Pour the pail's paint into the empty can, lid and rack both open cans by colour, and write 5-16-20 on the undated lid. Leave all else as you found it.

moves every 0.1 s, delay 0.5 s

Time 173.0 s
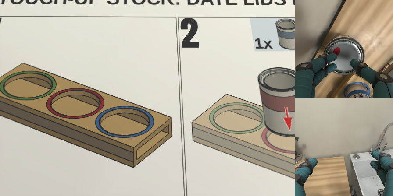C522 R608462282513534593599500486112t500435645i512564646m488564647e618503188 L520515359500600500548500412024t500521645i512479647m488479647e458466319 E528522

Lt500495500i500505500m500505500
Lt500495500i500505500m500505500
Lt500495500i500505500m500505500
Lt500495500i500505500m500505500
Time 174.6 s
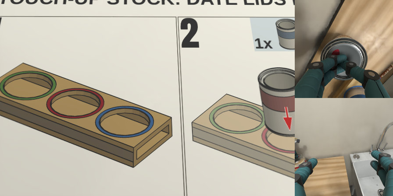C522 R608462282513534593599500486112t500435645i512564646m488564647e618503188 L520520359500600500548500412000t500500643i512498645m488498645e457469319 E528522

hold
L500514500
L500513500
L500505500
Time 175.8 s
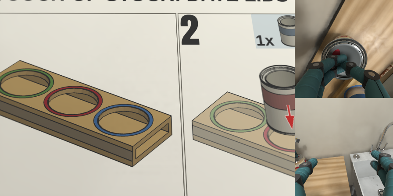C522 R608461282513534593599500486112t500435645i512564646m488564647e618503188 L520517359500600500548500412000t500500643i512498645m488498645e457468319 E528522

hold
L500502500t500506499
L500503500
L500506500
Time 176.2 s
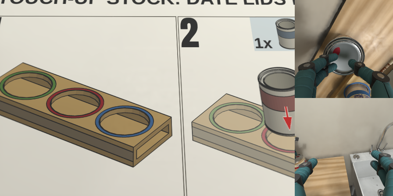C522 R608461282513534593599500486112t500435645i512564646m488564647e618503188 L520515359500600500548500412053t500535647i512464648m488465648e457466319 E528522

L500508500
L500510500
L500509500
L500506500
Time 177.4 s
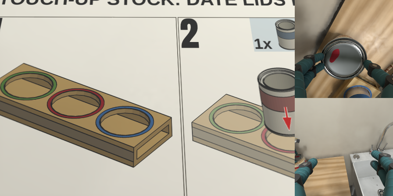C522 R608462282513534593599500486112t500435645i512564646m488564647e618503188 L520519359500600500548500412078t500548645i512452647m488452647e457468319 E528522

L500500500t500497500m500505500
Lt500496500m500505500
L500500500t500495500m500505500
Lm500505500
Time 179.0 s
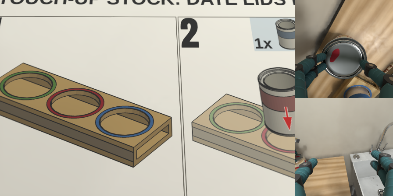C522 R608462282513534593599500486112t500435645i512564646m488564647e618503188 L520518359500600500548500412069t500541646i512456647m488456647e457468319 E528522

L500497500i500509500
L500497500t500486498m500513499
Li500508500
hold
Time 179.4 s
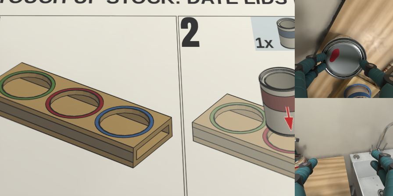C522 R608461282513534593599500486112t500435645i512564646m488564647e618503188 L520517359500600500548500412069t500541645i512455647m488455647e457467319 E528522

Li500508499
Lt500487498
L500501500
L500502500
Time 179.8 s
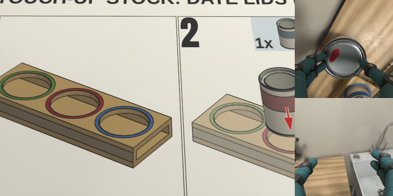C522 R608461282513534593599500486112t500435645i512564646m488564647e618503188 L520516359500600500548500412069t500541645i512455647m488455647e457467319 E528522

L500503499
L500505499
Lt500491499i500505500m500509499
Lt500499500i500501500m500503500
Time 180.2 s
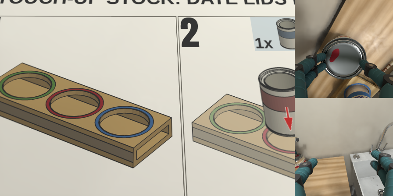C522 R608462282513534593599500486112t500435645i512564646m488564647e618503188 L520517360500600500548500412069t500541645i512455647m488455647e457467319 E528522

Lt500506500i500498500m500498500
Lt500508500i500497500m500497500
Li500496500m500496500
Lt500503500i500498500
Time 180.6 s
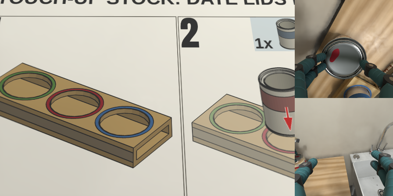C522 R608462282513534593599500486112t500435645i512564646m488564647e618503188 L520518359500600500548500412069t500541645i512455647m488455647e457468319 E528522

Lm500497500
Lt500503500i500497500m500496500
Lm500497500
Lt500502500
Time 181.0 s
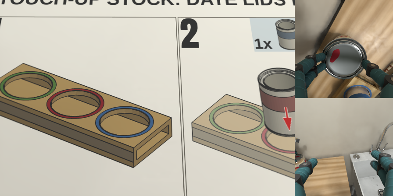C522 R608462282513534593599500486112t500435645i512564646m488564647e618503188 L520518359500600500548500412077t500548646i512453647m488454647e457468319 E528522

hold
L500499500
L499493499501499499500
L498485498502498498500t500503500i500497500m500497500
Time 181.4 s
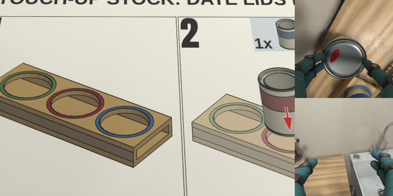C522 R608462282513534593599500486112t500435645i512564646m488564647e618503188 L520518359500600500548500412082t500550646i512451647m488450647e457468319 E528522

L496480494505494496500t500512500i500488500m500489500
L493480488509489494500t500521500i500484500m500484500
L490484484512486490500t500518500i500485500m500485500
L488487481514483487500t500511500i500489500m500489500
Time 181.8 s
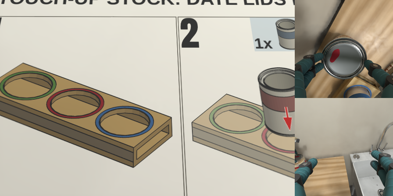C522 R608462282513534593599500486112t500435645i512564646m488564647e618503188 L520518359500600500548500412084t500551646i512450647m488450647e457468319 E528522

L487488479515482485500t500505500i500491500m500491500
L487489477514482484500
L489491480512484484500
L491493484510486486500
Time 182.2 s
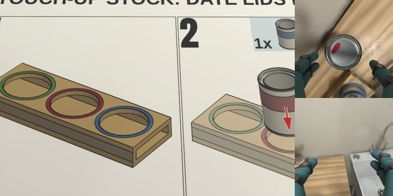C522 R608462282513534593599500486112t500435645i512564646m488564647e618503188 L517509355509599514561506421118t500570646i512435647m488435647e442465321 E528522

L495496489506491491500m500501500
hold
L500500500
hold
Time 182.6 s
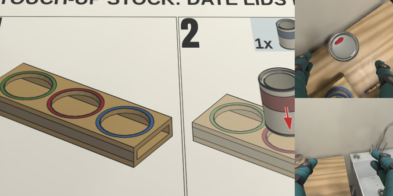C522 R608462282513534593599500486112t500435645i512564646m488564647e618503188 L512505347523590537579505439126t500575646i512426647m488425647e427465321 E528522

hold
L502507504
L505518509
L509528513
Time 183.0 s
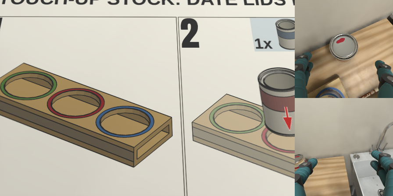C522 R608462282513534593599500486112t500435645i512564646m488564647e618503188 L511503344528584547586500448126t500575646i512426647m488426647e420466319 E528522

L512532516
L511534518
L511533518t500498500i500502500m500501500
L510530516t500490500i500510500m500510500
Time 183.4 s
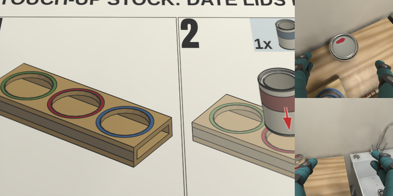C522 R608462282513534593599500486112t500435645i512564646m488564647e618503188 L511507346528584546586500448126t500575646i512426647m488426647e421468320 E528522

L508525514t500489499i500512499m500511499
L506518510t500490499i500509499m500510499
L504510506t500493499i500509499m500510499
L502506503t500494500i500511500m500512500
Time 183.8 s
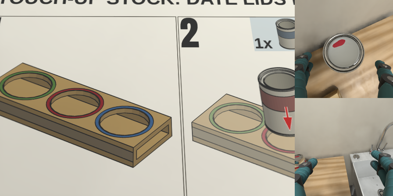C522 R608462282513534593599500486112t500435645i512564646m488564647e618503188 L516519352528584546585500448126t500575646i512426647m488426647e424474320 E528522

Lt500494500i500511500m500512500
Lt500494500i500499500m500499500
Lt500497502i500504501m500505501
Lt500485502i500513501m500514501
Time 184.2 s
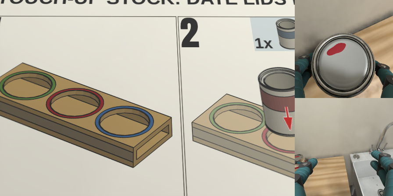C522 R608462282513534593599500486112t500435645i512564646m488564647e618503188 L519530358528584546585500448104t500561646i512440647m488441647e429480320 E528522

Lt500475501i500524500m500525500
L500498500t500473500i500524500m500525500
L500491499t500471499i500526499m500527499
L500481498
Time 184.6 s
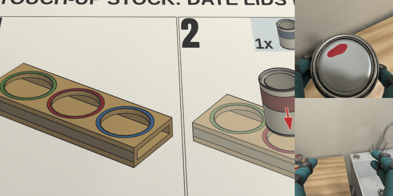C522 R608462282513534593599500486112t500435645i512564646m488564647e618503188 L520530358528584547585500448098t500559645i512444647m488444646e429480320 E528522

L500469497
L500463494
L499462492
L500464491
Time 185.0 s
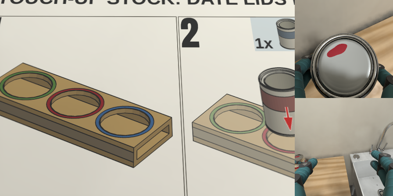C522 R608462282513534593599500486112t500435645i512564646m488564647e618503188 L519529358528584546585500448095t500558646i512446647m488446647e429480320 E528522

L500468492
L500476494
L499487497
hold
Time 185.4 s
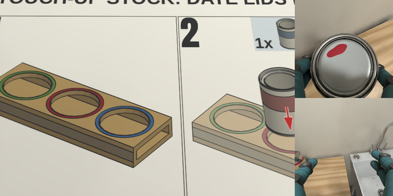C522 R608461282513534593599500486112t500435645i512564646m488564647e618503188 L519515356528584547585500448094t500557646i512446647m488446647e429473321 E528522

hold
hold
B499501502
B496506511
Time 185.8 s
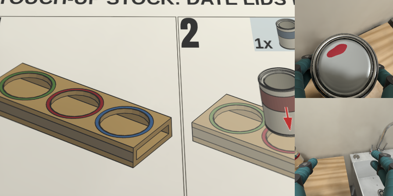C522 R608462282513534593599500486112t500435645i512564646m488564647e618503188 L519505353528584547585500448094t500557646i512446647m488446647e429469321 E528522

B490514525
B484522539
L495498499 B481526547
B481526548
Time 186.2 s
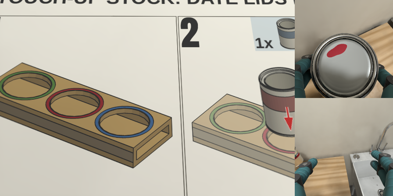C522 R608462282513534593599500486112t500435645i512564646m488564647e617503188 L519505353528584547585500448094t500557646i512446647m488446647e429468321 E528522

B482524543
B487517532
B494509517
hold
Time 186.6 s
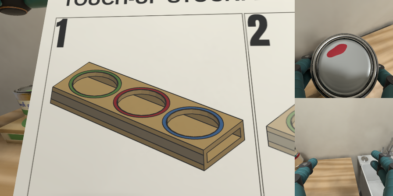C522 R608461282513534593599500486112t500435645i512564646m488564647e618503188 L519505353528584547586500448094t500557646i512446647m488446647e429468321 E528522

hold
hold
hold
hold
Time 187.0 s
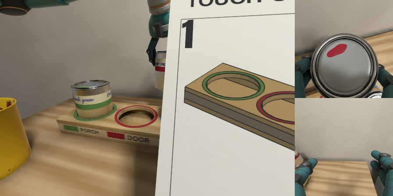C522 R608461282514534593599500486112t500435645i512564646m488564647e619503188 L519505353529584547585500448094t500557646i512446647m488446647e430468321 E528522

hold
hold
hold
hold
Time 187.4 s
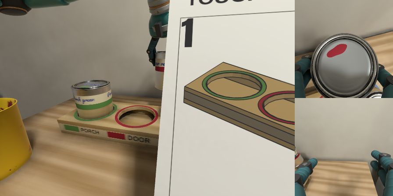C522 R608462282513534593599500486112t500435645i512564646m488564647e617503188 L519505353528584546585500448094t500557646i512446647m488446647e429468321 E528522

L499497498500501500500
L495493494499505501500
L490487490499509502500
L485482486498513502500
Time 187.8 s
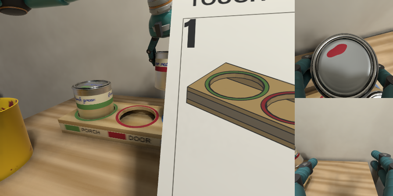C522 R608462282513534593599500486112t500435645i512564646m488564647e617503188 L519505353528584547585500448094t500557646i512446647m488446647e429468321 E528522

L482480482498516502500
L479482479498517502500
L478484478498518501500
L478489477498519501500
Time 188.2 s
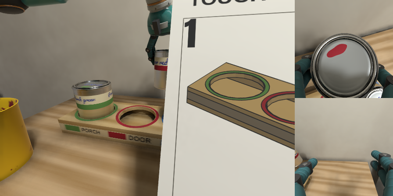C522 R608462282513534593599500486112t500435645i512564646m488564647e617503188 L517503351530585544582501442094t500557646i512446647m488446647e426467320 E528522

L477494477499518501500
L477501477499518500500
L478508478499518499500
L480516480500518499500
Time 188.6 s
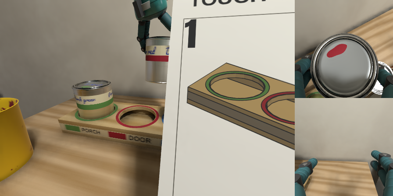C522 R608462282513534593599500486112t500435645i512564646m488564647e618503188 L509495342538587532564501423094t500557646i512446647m488446647e414463317 E528522

L483520483500518498500
L486524486500518497500
L488525488501517497500
L490523491501514497500
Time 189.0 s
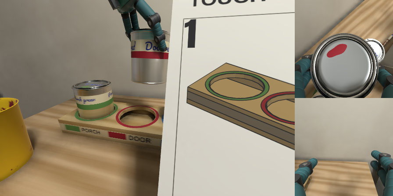C522 R608462282513534593599500486112t500435645i512564646m488564647e618503188 L500495333544587521543500410094t500557646i512446647m488446647e404462313 E528522

L493518494500511498500
L496510497500506499500
L499502499
hold
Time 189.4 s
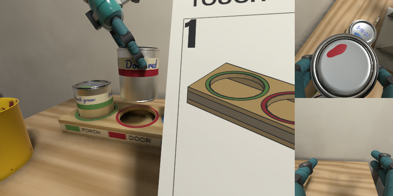C522 R608462282513534593599500486112t500435645i512564646m488564647e618503188 L493507325552585507514500401094t500557646i512446647m488446647e389465305 E528522

hold
L502501500500500504500
L505504501500500509500e518502514
L507505502500500511500
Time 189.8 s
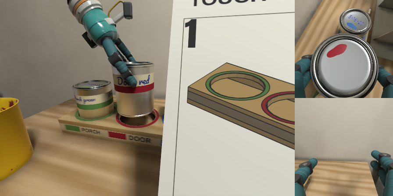C522 R608462282513534593599500486112t500435645i512564646m488564647e618503188 L491512323555584502503500400094t500557646i512446647m488446647e387466303 E528522

L507506502500500511500
L506506501499500509500
L505506501500500506500
L505505500500500503500
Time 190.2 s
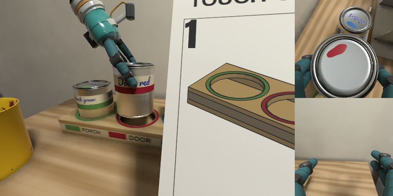C522 R608462282513534593599500486112t500435645i512564646m488564647e618503188 L491513323551586502503500400094t500557646i512446647m488446647e388467304 E528522

L506504500
L505501500500500499500
L504500500500500498500
L501500500500500495500
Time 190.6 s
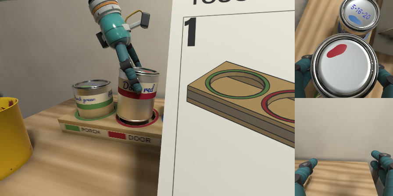C522 R608461282513534593599500486112t500435645i512564646m488564647e618502188 L494517324537593501503500400094t500557646i512446647m488446647e399469312 E528522

L498500499501500493500
L494500499501500492500
L492501500500500491500
L492504500500500491500
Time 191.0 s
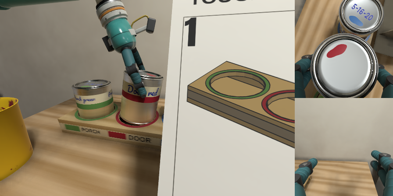C522 R608461282513534593599500486112t500435645i512564646m488564647e618502188 L497519324537593501503500400094t500557646i512446647m488446647e401471313 E528522

L493508499500500493500
L494511499500500496500
L496512500500500498500
L497512500
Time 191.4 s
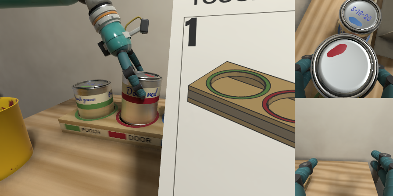C522 R608461282513534593599500486112t500435645i512564646m488564647e618503188 L495519324546589502503500400094t500557646i512446647m488446647e396471310 E528522

L497510500
L498505500
L499502500500500500500
hold
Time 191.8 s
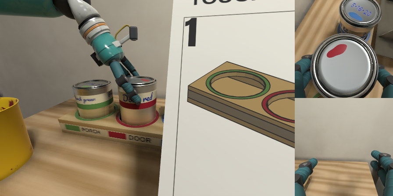C522 R608461282513534593599500486112t500435645i512564646m488564647e618503188 L492524324554584502503500400094t500557646i512446647m488446647e388472305 E528522

hold
Lt500478500i500519500m500521500
L500500500t500493501i500506501m500507501
Lt500501500i500499500m500499500
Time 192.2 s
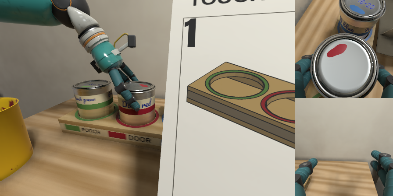C522 R608461282513534593599500486112t500435645i512564646m488564647e618503188 L492527324555584502503500400094t500557646i512446647m488446647e388473304 E528522

Lt500502500i500498500m500498500
Lt500502500i500497500m500497500
Lt500503500i500496500m500496500
Lt500507500i500492500m500492500
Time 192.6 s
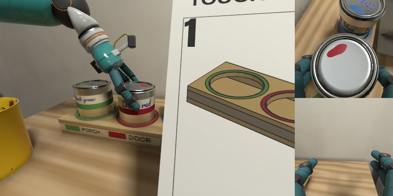C522 R608462282513534593599500486112t500435645i512564646m488564647e618503188 L492527324554584502503500400095t500558646i512446647m488446647e388473304 E528522

Lt500505500
hold
hold
hold
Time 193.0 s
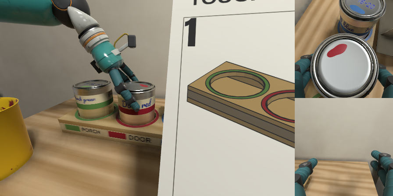C522 R608461282513534593599500486112t500435645i512564646m488564647e618503188 L492527324554584502503500400101t500561646i512443647m488443647e388473304 E528522

L499498500
L497491500
L494482499
L491472499500499500500
